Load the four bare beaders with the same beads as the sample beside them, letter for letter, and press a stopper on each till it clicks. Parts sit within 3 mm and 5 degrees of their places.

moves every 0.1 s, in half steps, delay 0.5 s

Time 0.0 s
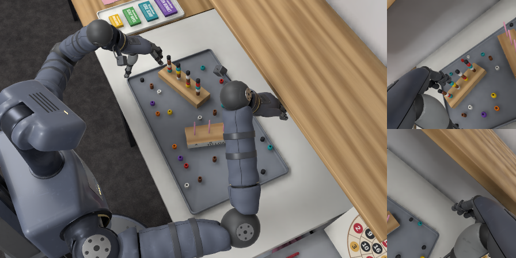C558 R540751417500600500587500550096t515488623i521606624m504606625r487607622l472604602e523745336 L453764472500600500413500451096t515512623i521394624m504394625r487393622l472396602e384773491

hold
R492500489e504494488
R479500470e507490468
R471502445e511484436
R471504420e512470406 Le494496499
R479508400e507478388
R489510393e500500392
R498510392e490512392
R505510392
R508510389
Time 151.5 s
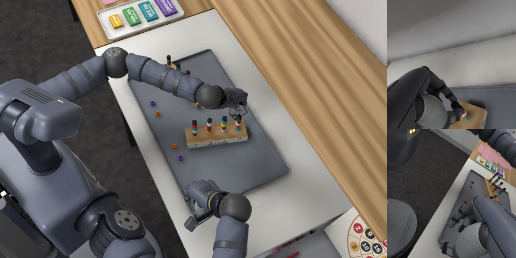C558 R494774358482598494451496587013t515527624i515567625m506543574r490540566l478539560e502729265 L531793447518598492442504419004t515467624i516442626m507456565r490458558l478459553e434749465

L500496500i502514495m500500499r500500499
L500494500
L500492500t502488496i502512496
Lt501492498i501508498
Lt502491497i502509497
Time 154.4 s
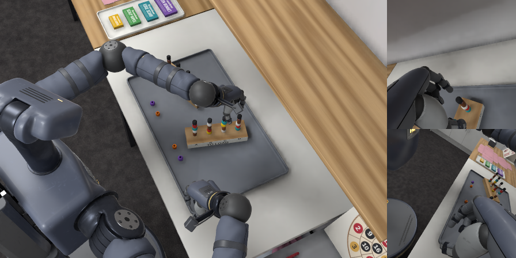C558 R494774358482598494451496587013t515527624i515567625m506543574r490540566l478539560e502729265 L525780439518598492442504419040t515491625i515414626m506457572r490459565l479461559e433742466

L450488428e508428477
L460492443e506432477
L471498459e503450481
L486500480e502474489
Le499490498
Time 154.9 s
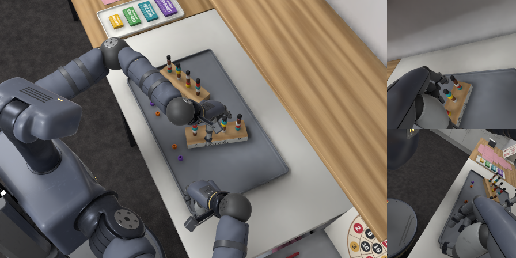C558 R494774358482598494451496587013t515527624i515567625m506543574r490540566l478539560e502728265 L511772418518598492442504419071t515512623i515395624m506457574r490460566l479461560e436737463

L500500500
hold
hold
hold
hold
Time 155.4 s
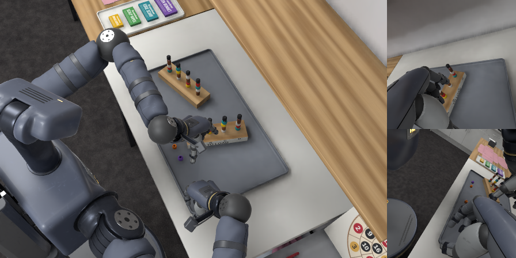C558 R494774358482598494451496587013t515527624i515567625m506543574r490540566l478539560e502728265 L502770405518598492442504418071t515512623i515397624m506457574r490459566l479461560e437722458

hold
hold
hold
hold
hold
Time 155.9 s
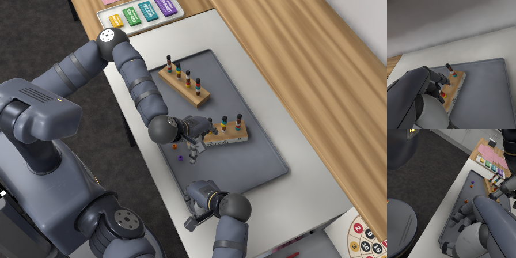C558 R494774358482598494451496587013t515527624i515567625m506543574r490540566l478539560e502728265 L502770405518598492442504419071t515512623i515397624m506457574r490459566l479461560e437722458

hold
hold
hold
hold
hold
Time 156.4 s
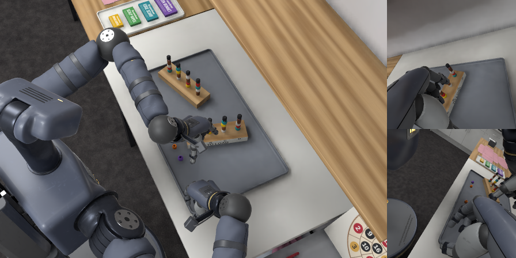C558 R494774358482598494451496587013t515527624i515567625m506543574r490540566l478539560e502728265 L502770405518598492442504419071t515512623i515397624m506457574r490459566l479461560e437722458

done
